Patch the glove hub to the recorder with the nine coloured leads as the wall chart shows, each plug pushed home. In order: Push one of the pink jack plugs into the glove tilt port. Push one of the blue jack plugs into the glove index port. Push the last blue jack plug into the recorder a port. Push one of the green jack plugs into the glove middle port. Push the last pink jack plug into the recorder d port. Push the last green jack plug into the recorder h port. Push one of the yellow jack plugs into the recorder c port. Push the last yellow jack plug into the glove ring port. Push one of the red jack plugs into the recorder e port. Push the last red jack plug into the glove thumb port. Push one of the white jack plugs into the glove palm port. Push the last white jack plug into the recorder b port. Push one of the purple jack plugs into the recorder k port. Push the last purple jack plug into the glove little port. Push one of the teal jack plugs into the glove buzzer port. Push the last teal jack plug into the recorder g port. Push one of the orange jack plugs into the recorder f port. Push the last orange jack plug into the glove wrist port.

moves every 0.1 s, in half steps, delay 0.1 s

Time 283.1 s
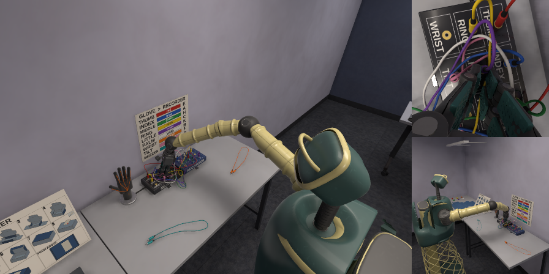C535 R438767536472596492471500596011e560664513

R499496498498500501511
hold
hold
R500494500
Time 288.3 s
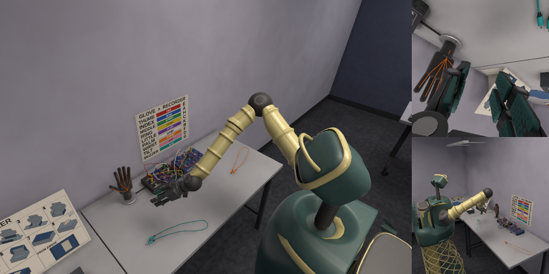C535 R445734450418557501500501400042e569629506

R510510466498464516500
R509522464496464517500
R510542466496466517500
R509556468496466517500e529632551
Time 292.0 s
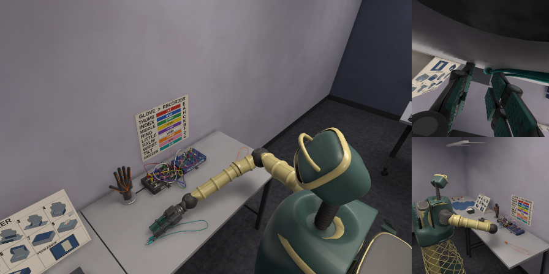C535 R441776436426530440563500422032e586722521

R488502477
R483502479
R488506486
R495508493
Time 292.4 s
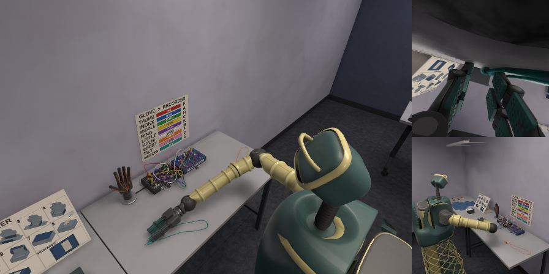C535 R438776431426530440563501422032e582722520

hold
R499508498
hold
hold
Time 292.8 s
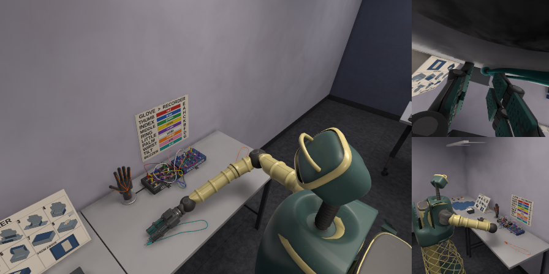C535 R438776431425529440563501422032e582723519

R499504498
R501500497
R501500497499498498500
R501504497
hold
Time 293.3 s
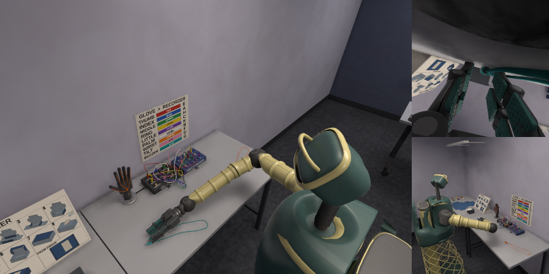C535 R439776431426530440563501423032e582722520

R500504500
hold
R500504500499500498468
hold
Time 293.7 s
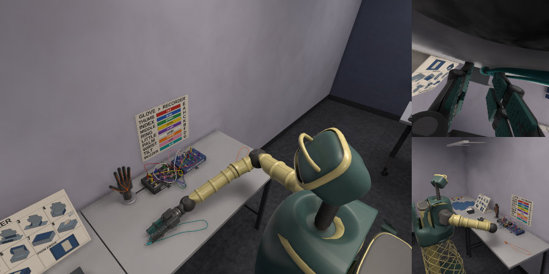C535 R438776431426530440563501423032e582723519

R501504497
hold
hold
hold
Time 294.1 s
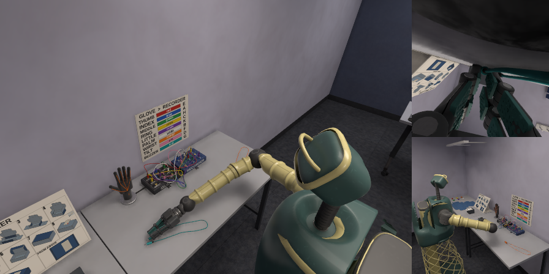C535 R438776431426530440563500423011e582723519

R501496497
R501484497
R499460503504498498500
R499436507506492493500
R499424513511486489500e469366515
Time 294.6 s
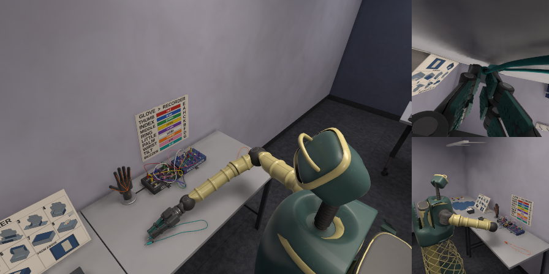C535 R438768432428532438565500424011e579711522

R499422524515482485500e469348508
R500422537517480482500e470348500
R499420550518478482500e477356492
R502418562520476481500e484370487
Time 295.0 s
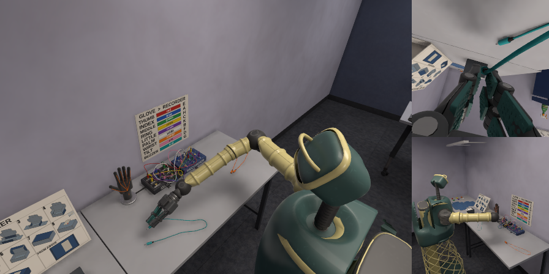C535 R439753438440545434574501433011e574680522

R502418568522476480500e488378481
R503422570523476482500e489396479
R506438571524474484500
R505456576524474486500
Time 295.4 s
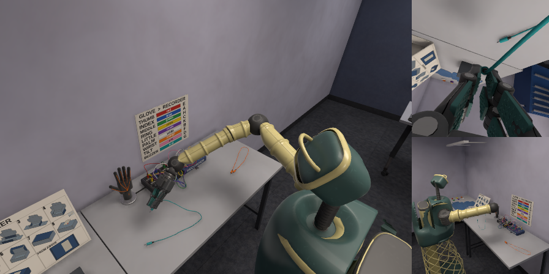C535 R440735455461565435586501449011e572658518

R505480576527474487500
R507496575527476487500
R509502574528476489500e471474477
R510502576528474489500e471480477
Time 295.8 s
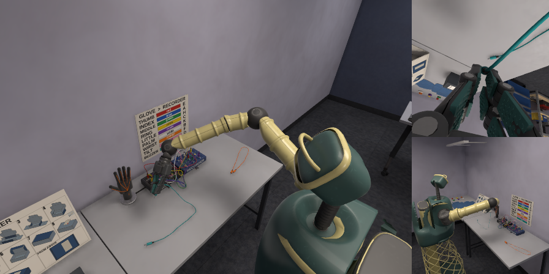C535 R441732470477578442593501464011e567650513

R510504578529474490500e471480477
R510504576529474492500e474480478
R511504573530474494500e478478479
R513504575530476494500e482480482
